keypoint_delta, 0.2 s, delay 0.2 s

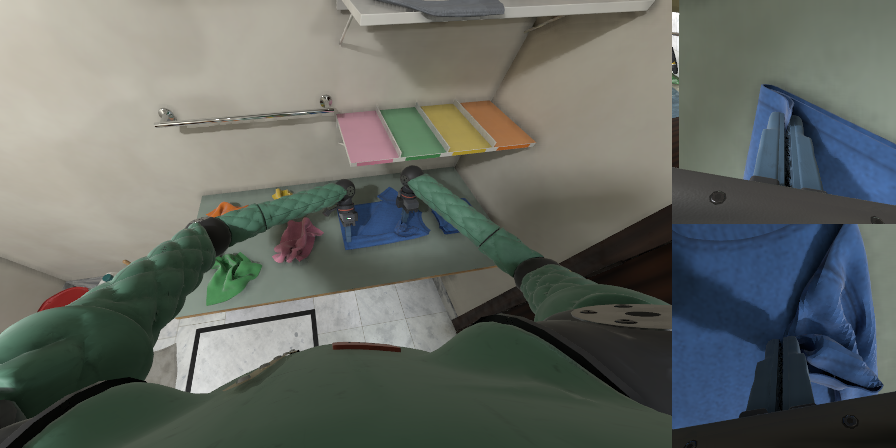R 304 810 593, 5 96 -27, 16 -28 -95, 2. L 52 815 494, 10 80 -59, -14 60 79, 2. Base. Head -9 54. Camera 1602, 0 82 57, 100 0 0

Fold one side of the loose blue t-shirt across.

R498504509502496487501497495 L499503503502495492501499500 B500500500 E500499
